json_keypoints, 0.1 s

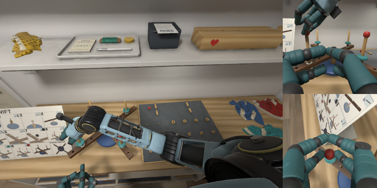R 474 163 233, 39 61 -68, 84 -54 0, 0, tips 19 -8 127, 19 4 126, -19 15 130, -19 -16 131. L 320 136 192, 89 -43 16, -43 -90 1, 0, tips 1 0 133, 19 -13 105, -19 -13 106, -19 13 105. Base. Head -24 46. Camera 125 -32 725, 64 -28 -72, -41 -91 0
{"right": {"points": [426.4, 88.9, 314.5, 465.3, 168.0, 232.5, 482.2, 157.3, 232.6], "thumb": [18.6, -7.9, 127.3], "index": [18.6, 3.6, 126.1], "middle": [-18.6, 14.7, 130.4], "ring": [-18.6, -16.5, 130.6]}, "left": {"points": [213.3, 186.6, 173.0, 315.8, 126.6, 192.4, 324.5, 144.6, 192.3], "thumb": [0.9, -0.5, 132.5], "index": [18.6, -12.7, 105.3], "middle": [-18.6, -12.7, 106.0], "ring": [-18.6, 12.7, 105.4]}, "base": [0.0, 0.0, 0.000], "head": [-0.420, 0.799]}

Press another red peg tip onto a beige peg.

{"right": {"points": [426.2, 89.2, 311.8, 465.0, 168.4, 229.8, 481.9, 157.7, 229.9], "thumb": [18.6, -2.6, 125.0], "index": [18.6, -4.4, 121.8], "middle": [-18.6, -8.3, 119.4], "ring": [-18.6, 6.5, 119.7]}, "left": {"points": [213.3, 186.7, 172.9, 315.8, 126.4, 192.3, 324.5, 144.8, 192.2], "thumb": [0.8, -0.5, 132.5], "index": [18.6, -12.8, 105.2], "ring": [-18.6, 13.1, 105.6]}}
